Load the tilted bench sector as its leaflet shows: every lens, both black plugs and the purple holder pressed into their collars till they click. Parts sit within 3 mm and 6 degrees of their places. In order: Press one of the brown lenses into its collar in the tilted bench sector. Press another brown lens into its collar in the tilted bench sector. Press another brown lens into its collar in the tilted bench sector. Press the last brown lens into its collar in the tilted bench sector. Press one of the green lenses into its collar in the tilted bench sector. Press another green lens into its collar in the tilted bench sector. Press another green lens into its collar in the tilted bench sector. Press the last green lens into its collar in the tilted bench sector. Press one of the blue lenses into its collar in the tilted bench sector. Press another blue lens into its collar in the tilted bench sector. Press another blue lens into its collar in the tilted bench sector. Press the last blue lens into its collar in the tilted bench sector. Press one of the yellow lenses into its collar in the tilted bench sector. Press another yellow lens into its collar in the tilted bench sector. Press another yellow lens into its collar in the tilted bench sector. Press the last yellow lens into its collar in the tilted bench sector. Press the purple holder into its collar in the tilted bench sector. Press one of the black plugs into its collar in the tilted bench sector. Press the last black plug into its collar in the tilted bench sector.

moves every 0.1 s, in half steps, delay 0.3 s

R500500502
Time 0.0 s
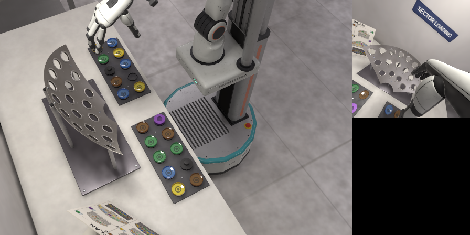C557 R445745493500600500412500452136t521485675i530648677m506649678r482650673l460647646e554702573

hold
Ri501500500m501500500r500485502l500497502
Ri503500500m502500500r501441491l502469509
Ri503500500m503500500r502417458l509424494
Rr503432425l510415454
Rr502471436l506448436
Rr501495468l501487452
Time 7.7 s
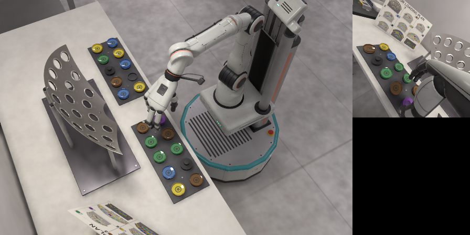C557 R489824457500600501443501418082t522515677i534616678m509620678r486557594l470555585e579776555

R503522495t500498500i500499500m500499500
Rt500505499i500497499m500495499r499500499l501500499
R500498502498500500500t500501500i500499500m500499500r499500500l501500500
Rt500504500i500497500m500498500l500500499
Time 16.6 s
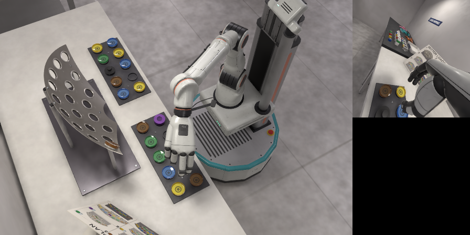C557 R510814402493598484502484401064t521524676i533608678m509609678r486557594l470555585e563778533

R517542493508496497500
R508522501
R500506502
hold
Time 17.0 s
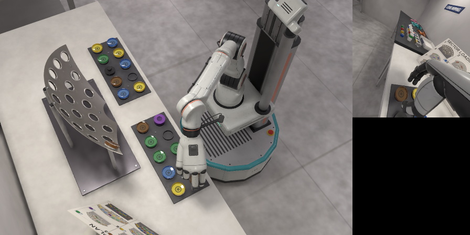C557 R521829397498600499507499400064t521524676i533608678m509609678r486557594l470555585e560781523

hold
R500512502
R500526500t500502500i500498500m500498500
R500532500t500505500i500496500m500496500
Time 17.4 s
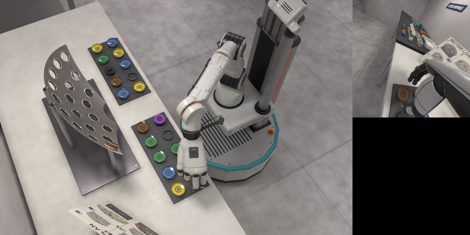C557 R521831397499600499507499400064t521524676i533608678m509609678r486557594l470555585e560781522

R500530502m500496500
R500524502t500504500i500496500m500496500
R500516502t500503500i500496500m500496500
R503508504t500503500i500496500m500496500
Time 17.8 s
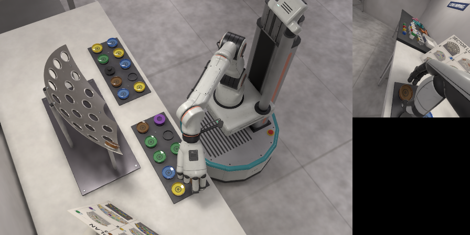C557 R521836397499600499507499400058t521527676i533606678m509606677r486557594l470555585e560781522

Rt500503500i500496500m500496500
R500498502t500498500i500501500m500496500
Rt500505500i500498500m500498500
Rt501521496i499491498m500493497r500500497l500500497
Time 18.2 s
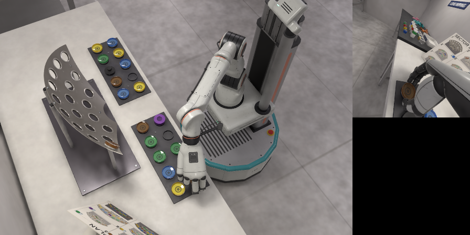C557 R521840397499600499507499400050t521530676i534601678m509601678r486557594l470555585e560780523

Rt503535491i498484496m499487495r500500496l501500496
Rt503537489i498482496m499483494r500500496
Rt504537488i498480495m499482494r500500496l501501496
Rt503537489r500500496
Rr500501496l501501497
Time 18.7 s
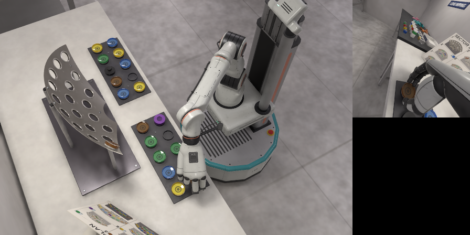C557 R521840397499600499507499400046t521533676i533601678m509600677r486557590l470556582e560781523

Rr500501496l500501497
R501496504
Rt504537489r499501496l500501497
hold
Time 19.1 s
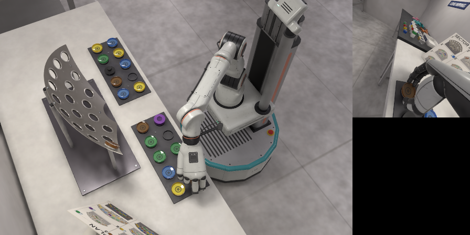C557 R521840397499600499507499400046t521533676i534600678m508600677r486557586l470557578e560781523

Rr499501497l500501497
hold
R500486502r500502498l500501499
R501466504496500501500
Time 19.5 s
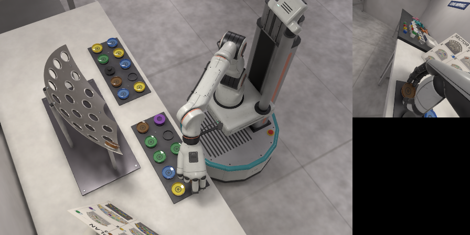C557 R521840397499600499507499400046t521533676i534600678m508600677r486558582l470558574e560780523

R492442512492502503500
R477424520487504506500
R460416527481506509500
R449420531480506512500
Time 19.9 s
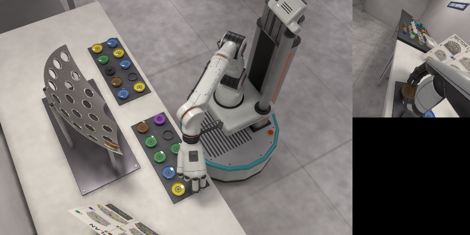C557 R521837397499600498507498400046t521533676i534600678m508600677r486560580l469559572e561780523

R441426535478508512500
R435430538476508512500
R432434540474508515500
R430440539474508515500
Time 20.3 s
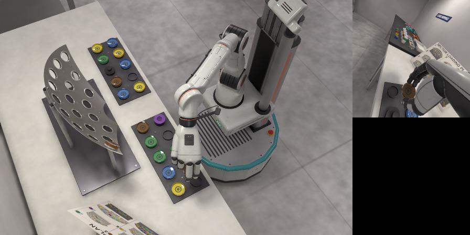C557 R511818402491598484503484401046t521533676i534600678m508600677r486560580l469559572e564777534

R428442539474510515500
R426446539472510515500
R423446538472510517500
R423450538472510517500
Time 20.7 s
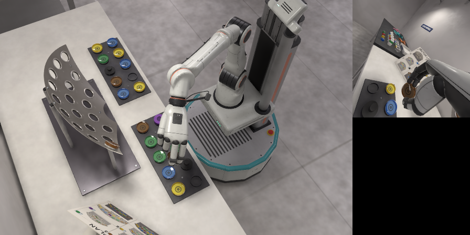C557 R495803409480592466500465406046t521533676i534600678m508600677r486560580l469559572e567776542

R421452536472510517500
R419456534472508515500
R416460533472508515500
R414462529474510515500
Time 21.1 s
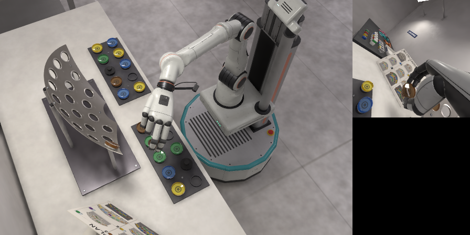C557 R478791416467579449499446416046t521533676i534600678m508600677r486560580l469559572e570776546

R413464525476510514500
R410468520476508514500
R409476512478508512500
R409484501480506512500
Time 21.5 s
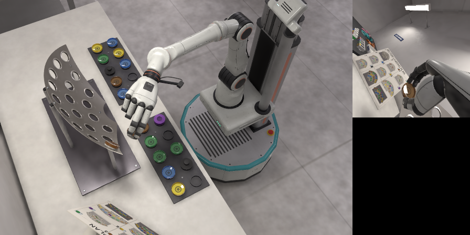C557 R461783421457566438500432427046t521533676i534600678m508600677r486560580l469559572e567776545

R427496490483504509500
R448508483489504506500
R475506482
R494502489
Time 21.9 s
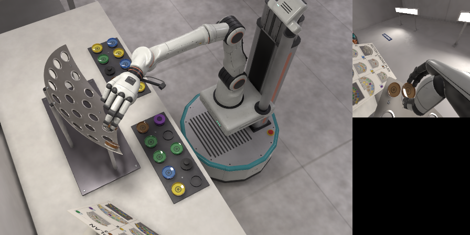C557 R441776424449552431503421438046t521533676i534600678m508600677r486560580l469559572e557777540

hold
hold
hold
hold
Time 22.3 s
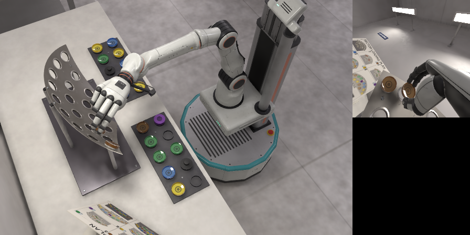C557 R433778420447547430504419442046t521533676i534600678m508599677r486560580l469559572e551779537

R495502497
R490506492
R490510488
R490508488
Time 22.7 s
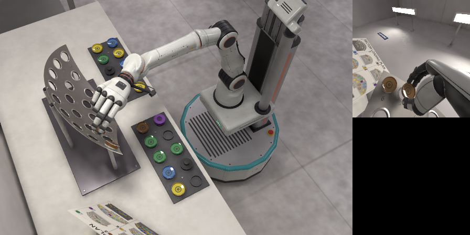C557 R432778420446547430504419442046t521533676i534600678m508599677r486560580l469559572e551779537

R490506490
R493504493
R495506493
R495504493
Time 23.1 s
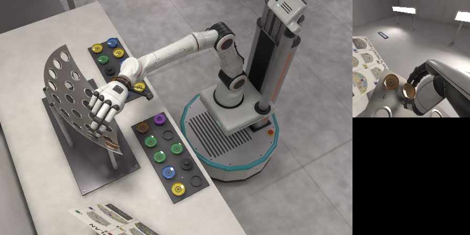C557 R430780417446547430504419442046t521533676i534600678m508599677r486560580l469559572e548780535

hold
hold
R500500500t502519496i498490498m500491498
R500500502t500499500i500499500m500499500
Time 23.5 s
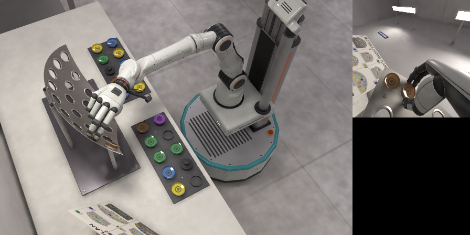C557 R429781416446547430504419442046t521533676i534600678m508599677r486560580l469559572e546781534

R500498502i500501500m500501500
Rt500499500i500502500m500501500
Rt500499500i500502500m500502500
Rt500498500i500502500m500503500
R503498504t500497500i500503500m500503500
R513490518502502498500t500491500i500506500m500506500r500497504l500500503
R528482536503502495500r500497509l500499505
R544488553510506486500t500496500i500502500l500498505
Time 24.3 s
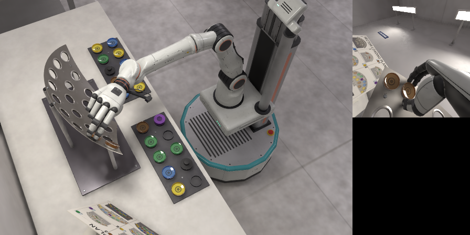C557 R429781416446547430504419442052t521530676i534604678m508603678r486560580l469559572e547781534

R551506562519510479500t500501500r500500504l501497507
R551520562522512474500m501501500r500500503
R546532555524514472500r500500503l501498504
R539540548524514474500r500500503l501500502
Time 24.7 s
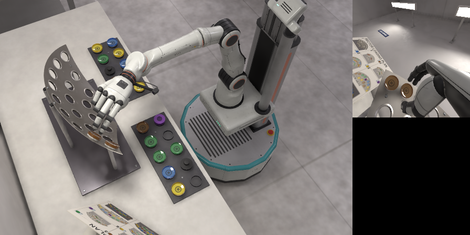C557 R436780424448554434496422438065t521522676i534609678m508608678r486557588l469558578e554778538

R536540543524512474500r500500503l501500502
R533542541524512472500r500500503
R531544539524512472500
R528546536526514473500
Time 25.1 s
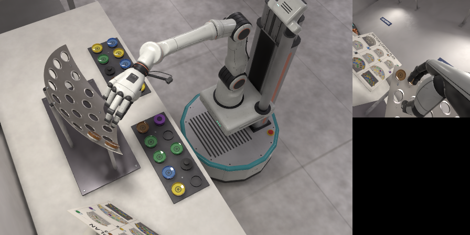C557 R446790438456575451473437427064t521524676i534608678m509609678r486557592l470556584e568776546

R526548534526514473500
R526550534524512472500
R526554532524512472500
R525560530524512474500
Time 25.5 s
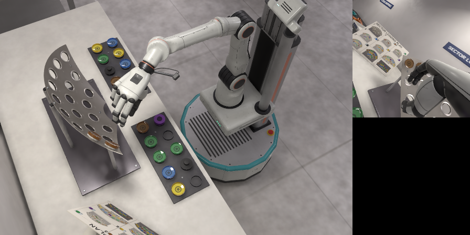C557 R453800445466588467457455422064t521524676i534608678m509609678r486557594l470556584e571775548

R525566530524512474500
R525574528524512472500
R521576525522510474500
R513566518515508483500
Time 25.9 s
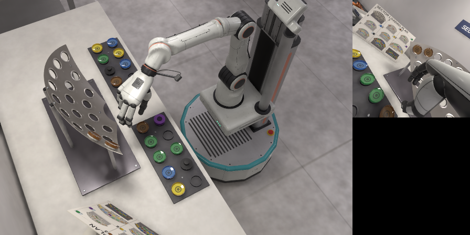C557 R459813454483597485442478422064t521524676i534608678m509609678r486557594l470556584e571775548

R508548509508504490500
R505524503505500495500
hold
hold
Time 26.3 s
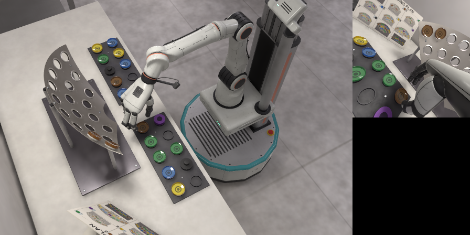C557 R463829459498600498434497425064t521524676i534608678m509609678r486557594l470556584e568776546

hold
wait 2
R502512502
R502526502t500503500i500497500m500498500
R502532502t500505500i500495500m500495500
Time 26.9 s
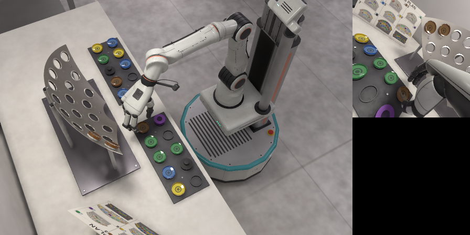C557 R463830459499600500434499425064t521524676i534608678m509609678r486557594l470556584e567776545

R502530502i500495500
R500526502t500504500i500495500m500496500
R500518502t500503500i500495500m500496500
R500508502t500503500i500495500m500496500
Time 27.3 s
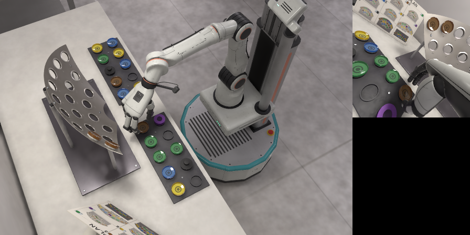C557 R464835459499600500434499425059t521527676i534606678m509607678r486557594l470556584e568776545

Rt500499500i500501500m500496500
Rm500496500
Rt500508499i499496499m500498499r500500499
Rt502524495i498487497m499492497r500500496l500500497
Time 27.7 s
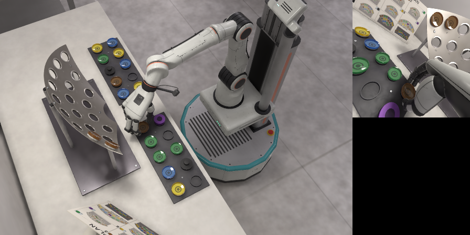C557 R464840459499600500434499425050t521529677i534600678m509601678r486557594l470556584e568776546

Rt503537490i498481496m499486495l501500496
Rt503538489i498481496m499483495r500500496
Ri498480495m500483494r500500496l501501496
R500496502t503537489r500500496
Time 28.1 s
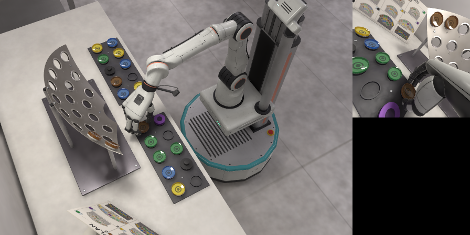C557 R464840459499600500434499425047t522531676i534600678m509600677r486557591l470556583e568776546

R500478502498502500500r500501496l501501497
R497454505494506503500r500501496l500501497
R487436508487514508500
R478426512482520513500i497480495r499501496l500501497
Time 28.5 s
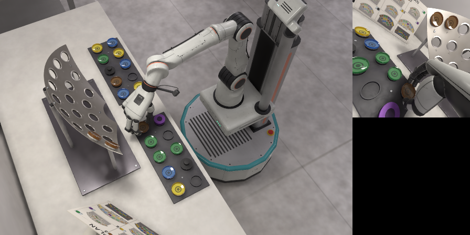C557 R464839459499600499434499425046t521532676i534599678m509599677r486557586l470557578e568776546

R470430515480524514500
R466436516480524514500r499501498l500501498
R464446514480524516500r500502498l500501498
R464452514478524516500
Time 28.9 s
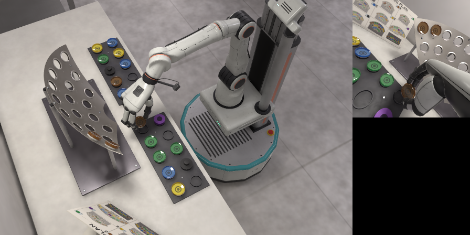C557 R460827460493599491428489432046t521532676i534599678m509599677r486558583l470558575e572775548

R462454515478526516500
R462456515480526516500t504537489r499502499
R464460512480524516500
R462462513480524516500
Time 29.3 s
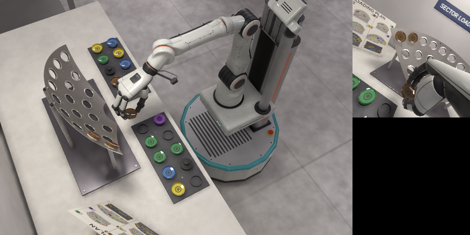C557 R452815462480596478419472449046t521532676i534599678m509599677r486559580l469559572e576775551

R462464513480526516500
R461466511480524516500
R463470508482522515500
R465474508484522515500
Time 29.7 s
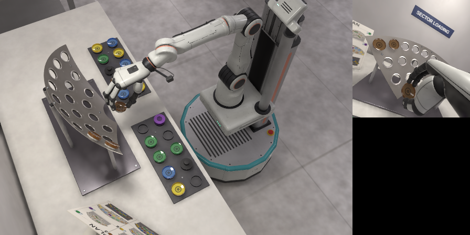C557 R441804465464587468415455474046t521532676i534599678m509599677r485561579l469559572e578776553

R467474508486520513500
R465474506486520513500
R461474507484520513500
R457474507482520513500
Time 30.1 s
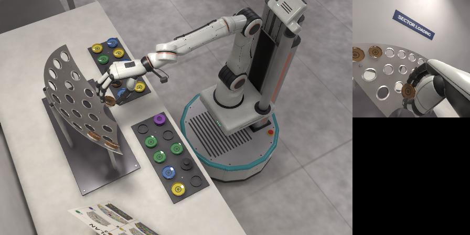C557 R433798466451579464417445493046t521532676i534599678m509599677r485561579l469559572e578776552

R448472507482524515500
R442472506480526516500
R433476501478524516500
R429484498480522516500
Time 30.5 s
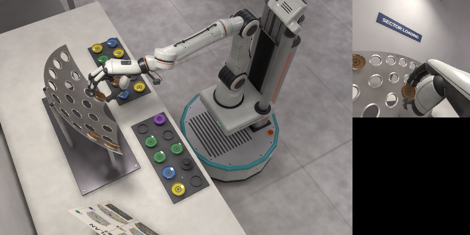C557 R424792467440570462422439512046t521532676i534599678m509599677r485561579l469559572e574775550

R442498494488518512500
R458508493493512509500
R479506496
R494502499498502502500
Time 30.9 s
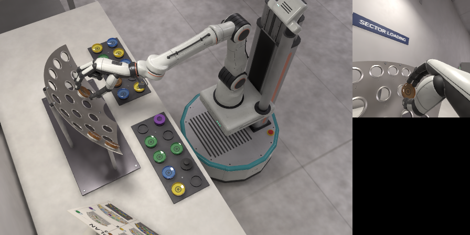C557 R408786467426557465433435536046t521532676i534599678m509599677r485561579l469559572e561777541

hold
hold
hold
hold
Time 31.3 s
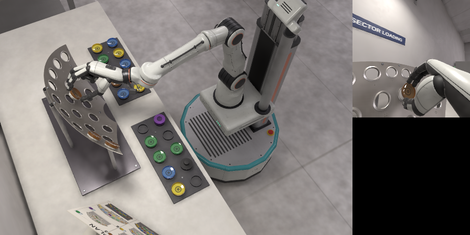C557 R403787466423554466436434539046t521532676i534599678m509599677r485561579l469559572e558777539

R496504501
R491510495498500502500
R487512494
R485510494
R487506498
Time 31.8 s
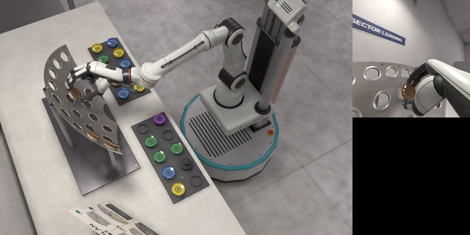C557 R403788466423554466436434539046t521532676i534599678m509599677r485561579l469559572e558777539

R491506497
R493504497
R493504497
R496502499
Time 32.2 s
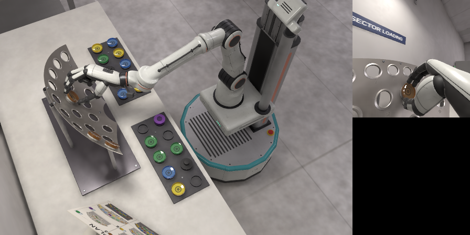C557 R400790465423553466437433540046t521532676i534599678m509599677r485561579l469559572e555778537

hold
hold
R498500500t502519496i498490498m500492498
R500500502t500499500i500499500m500499500l500500501
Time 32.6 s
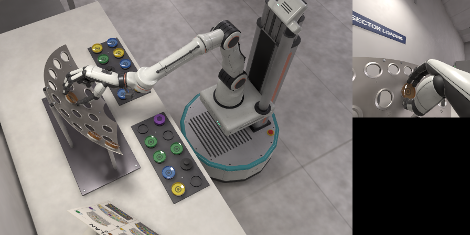C557 R399791464422553466437433540048t521531676i534599678m509600677r485561579l469559572e554779536

Ri500501500m500501500l500500501
R500500502t500499500i500502500m500502500l501500500
Rt500499500i500502500m500502500l501500500
Rt500498500i500502500m500502500
R505496503t500496500i500503500m500503500
R518488511502500498500t500492500i500507500m500506500r501497504l501497504
R537478524503502493500t500495500r501496506l500498504
R551482550506502485500t500498500i499503500r500499507l501498508
R557496571508504474500r500499504l501499505
